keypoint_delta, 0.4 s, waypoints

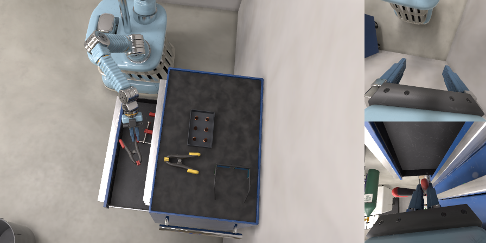R -159 1651 483, 12 67 -73, 99 0 16, 14. L 206 1562 1435, 0 100 0, 11 0 99, 94. Camera 1893, 4 94 33, 100 -4 0

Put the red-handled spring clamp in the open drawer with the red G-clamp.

R498657450513500501487500497
